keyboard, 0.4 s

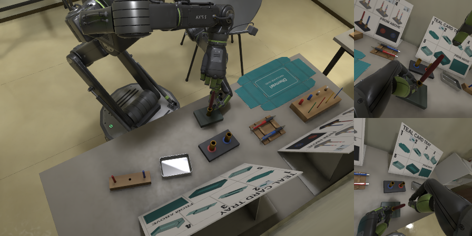R 148 692 582, 0 100 0, -11 0 -99, 0, tips 14 42 125, 16 52 126, 7 44 72, -10 40 63, -21 39 57. L 164 846 600, -52 50 -70, -80 0 59, 0, tips 14 -39 123, 17 -54 125, 6 -44 68, -10 -41 60, -21 -40 54. Base. Camera 1640, 2 84 54, 100 -3 0

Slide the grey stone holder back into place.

R> index 1 1 1 middle 0 0 -4 ring 0 0 -4 little 0 0 -2 L> a4 s6 index 0 1 1 middle 0 0 2 ring 0 0 3 little 1 0 3
